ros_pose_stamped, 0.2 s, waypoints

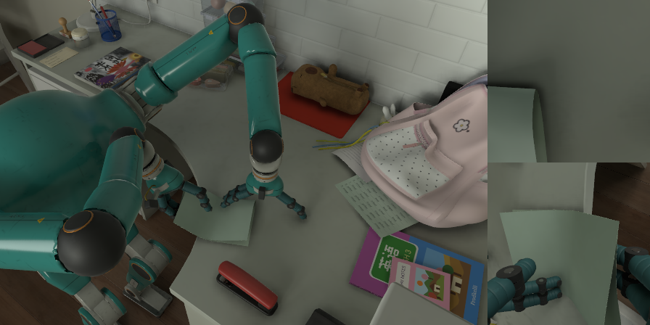R 324 137 58, 48 22 -85, -77 -35 -53, 60, tips 0 -39 145, 12 38 147, -12 38 146. L 443 266 -3, 0 0 -100, 93 36 0, 126, tips 0 101 126, 12 -103 128, -12 -103 128. Camera 754 -259 829, -40 56 -73, 82 57 -1
right_pose: {position: {x: 0.3242, y: 0.1373, z: 0.0576}, orientation: {x: -0.807, y: 0.522, z: -0.150, w: 0.230}}
right_gripper: {position: 0.0600}
right_thumb: {thumb_x: 0.0000, thumb_y: -0.0390, thumb_z: 0.1454}
right_index: {index_x: 0.0115, index_y: 0.0382, index_z: 0.1467}
right_middle: {middle_x: -0.0115, middle_y: 0.0379, middle_z: 0.1464}
left_pose: {position: {x: 0.4427, y: 0.2664, z: -0.0026}, orientation: {x: 0.565, y: 0.825, z: 0.001, w: 0.001}}
left_gripper: {position: 0.1261}
left_thumb: {thumb_x: 0.0000, thumb_y: 0.1010, thumb_z: 0.1260}
left_index: {index_x: 0.0115, index_y: -0.1026, index_z: 0.1283}
left_middle: {middle_x: -0.0115, middle_y: -0.1027, middle_z: 0.1282}

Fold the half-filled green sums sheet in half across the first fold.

right_pose: {position: {x: 0.3351, y: 0.1419, z: 0.0730}, orientation: {x: -0.811, y: 0.526, z: -0.138, w: 0.216}}
right_gripper: {position: 0.0636}
right_thumb: {thumb_x: 0.0000, thumb_y: -0.0410, thumb_z: 0.1454}
right_index: {index_x: 0.0115, index_y: 0.0402, index_z: 0.1467}
right_middle: {middle_x: -0.0115, middle_y: 0.0399, middle_z: 0.1464}
left_pose: {position: {x: 0.4437, y: 0.2671, z: -0.0046}, orientation: {x: 0.563, y: 0.826, z: 0.012, w: 0.007}}
left_thumb: {thumb_x: 0.0000, thumb_y: 0.1019, thumb_z: 0.1251}
left_index: {index_x: 0.0115, index_y: -0.1030, index_z: 0.1277}
left_middle: {middle_x: -0.0115, middle_y: -0.1031, middle_z: 0.1276}
